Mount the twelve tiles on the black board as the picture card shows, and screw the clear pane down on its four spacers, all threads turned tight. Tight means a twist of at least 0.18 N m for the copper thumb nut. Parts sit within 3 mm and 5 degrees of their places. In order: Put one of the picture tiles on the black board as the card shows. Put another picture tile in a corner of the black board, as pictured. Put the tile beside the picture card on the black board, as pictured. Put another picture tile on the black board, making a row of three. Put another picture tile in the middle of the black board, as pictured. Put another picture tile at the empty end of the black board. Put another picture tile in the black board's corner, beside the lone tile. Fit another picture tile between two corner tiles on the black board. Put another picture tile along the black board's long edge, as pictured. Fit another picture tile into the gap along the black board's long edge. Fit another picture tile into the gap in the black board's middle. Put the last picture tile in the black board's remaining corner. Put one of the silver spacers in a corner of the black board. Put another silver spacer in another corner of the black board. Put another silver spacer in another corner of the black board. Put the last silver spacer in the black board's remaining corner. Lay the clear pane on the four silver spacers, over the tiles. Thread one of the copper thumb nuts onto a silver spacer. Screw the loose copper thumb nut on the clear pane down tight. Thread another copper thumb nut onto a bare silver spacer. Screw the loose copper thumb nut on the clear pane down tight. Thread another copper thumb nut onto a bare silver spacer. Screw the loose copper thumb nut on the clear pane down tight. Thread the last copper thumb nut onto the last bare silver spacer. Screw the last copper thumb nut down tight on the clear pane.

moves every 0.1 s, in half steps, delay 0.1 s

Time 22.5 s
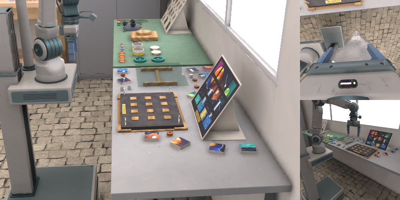C524 R426627645500600501507501400110e389553723

hold
R503500508500502500500
R506500517500504500500
R516500547500512500500
R529502583500522500460
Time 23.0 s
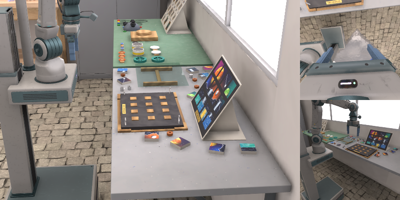C524 R427627647500600501505501400110e388552724

R537502614500528500500
R542500627500530500500
R545498631500532500500
R545498631502534499500
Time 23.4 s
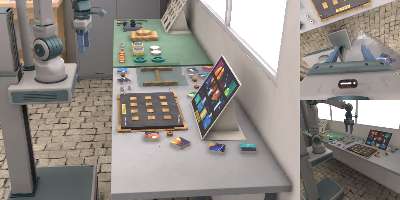C524 R435627671500600500485500401070e378551733

R545510631502534499500
R547530630502534499500
R547558632503532501500
R547584632502532499500
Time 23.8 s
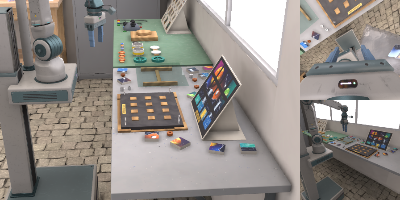C524 R444631698500600500461500408070e370551739

R547602630502534499500
R549606629502534499500
R549606631502534499500
R549604636502534499500
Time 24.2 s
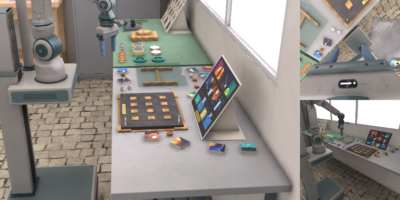C524 R454652724500600500441500420070e376551739

R546604634502534499500
R546606628502532499500
R541606607502530499500
R532604582501524497500
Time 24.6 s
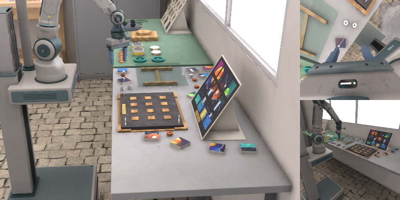C524 R463673751499600500423499436070e397553738

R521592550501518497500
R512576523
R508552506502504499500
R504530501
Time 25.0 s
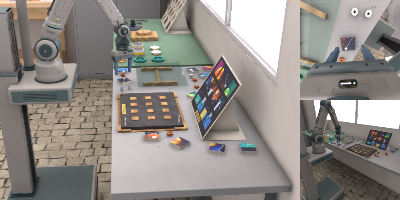C524 R467691760500600500417500444070e417560741

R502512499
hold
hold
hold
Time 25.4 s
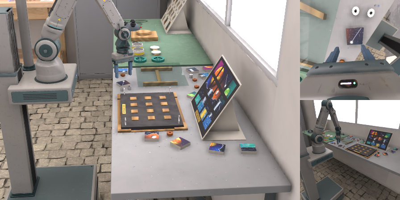C524 R467693760500600501417501445070e421562742

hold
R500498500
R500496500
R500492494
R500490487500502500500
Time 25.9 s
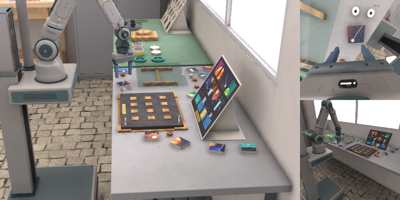C524 R467693760500600501417501445070e421561742

R500494475500506500500
R501502466500508500500
R502508474
R500508487
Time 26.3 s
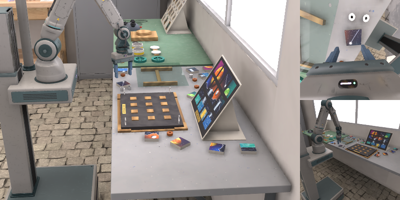C524 R467692756500600501415501447070e419561740

R499506496
R499504498
R500502500500502500500
hold
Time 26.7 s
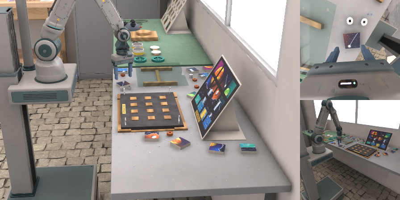C524 R467693754500600501415501448070e420561739

R500500500
hold
hold
R500498500
R500496500
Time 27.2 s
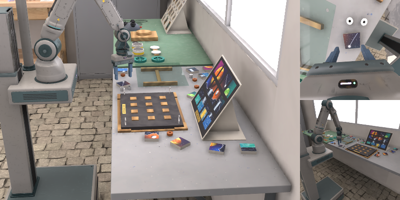C524 R467693754500600501414501449070e420561739

R499492496
R499490490
R498494482
R499500477
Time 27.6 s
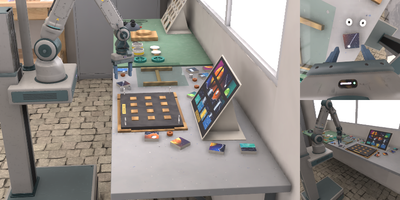C524 R467692753500600501414501449070e419560739

R500506481
R499508492
R499508498
hold
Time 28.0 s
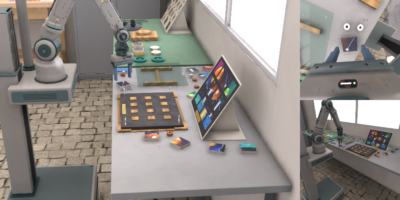C524 R467693750500600501414501449070e419561737

R500502500
hold
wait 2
R500508500500498500500
R501518502
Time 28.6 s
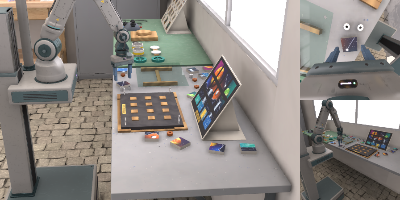C524 R467693750500600501414501449070e420561737

R501528502
R500530500
R499528498
R499522498e520512495
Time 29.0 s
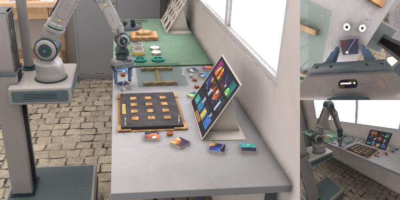C524 R467699750500600501415500448070e424563738

R500514500
R500506500
hold
hold
R500500500500498500477
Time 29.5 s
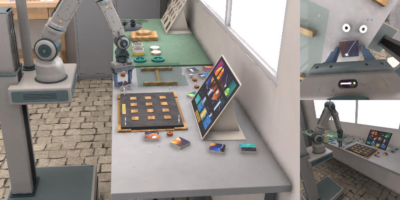C524 R467702750500600501415500448070e427565737

hold
hold
hold
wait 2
R500486500
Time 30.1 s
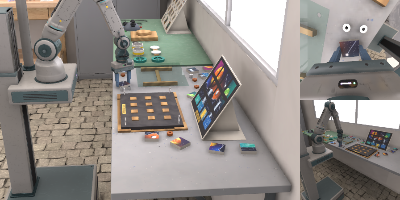C524 R467702750500600501415500447055e427565737

R499472498
R502456495500496500500
R508450487500488500500
R528462459500464500500
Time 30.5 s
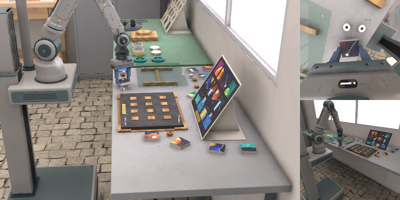C524 R467697749500600501416501446055e423562737

R546480431500438500500
R562494405500418500500
R568498390500408500500
R569498387500404500500
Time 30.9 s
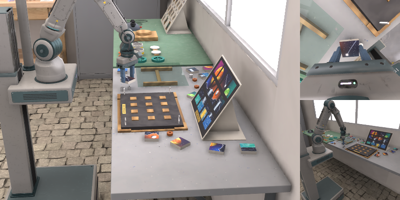C524 R475691737500600501443501418055e422563727

R570500389500402500500e526538409
R569500392499402498500e523544406
R567502388499402498500
R567500388499402498500
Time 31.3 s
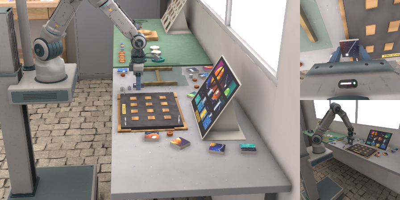C524 R490691714499600501509501400055e427570708

R570500389500402500500
R571500391500404500500
R569500392499404498500
R566500391499404498500
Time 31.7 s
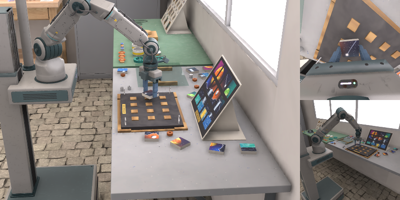C524 R504691690498600501571502429055e431583691

R562498396499406498500
R550502417499416498500
R535504442497432499500
R519504470497458499500
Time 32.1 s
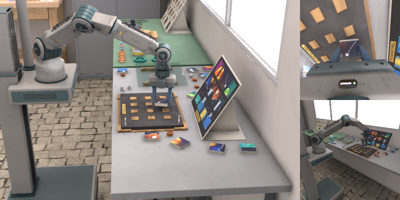C524 R517691669499600501599502487055e436599679

R509504489499480498500
R502504499
R500502500500498500500
hold
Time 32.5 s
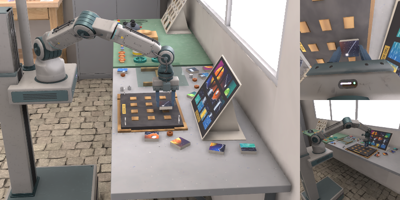C524 R519692665499600500600501507055e437603677

R503502501
hold
hold
hold
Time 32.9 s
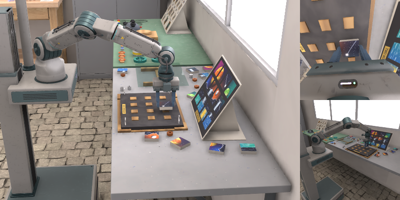C524 R520692665499600500600501507055e438604677

R501506502e500508494
R503512503
R503518501
R501518502
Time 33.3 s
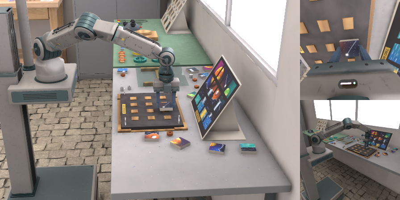C524 R520694665499600500600501507055e438605676

R500516500
R500514500
hold
R500504500
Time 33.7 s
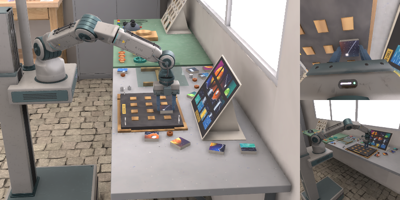C524 R520697665499600500600501507055e439607676

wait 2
R500504500500502500515
R500504500500502500506
R500502500500500500500
R500498500
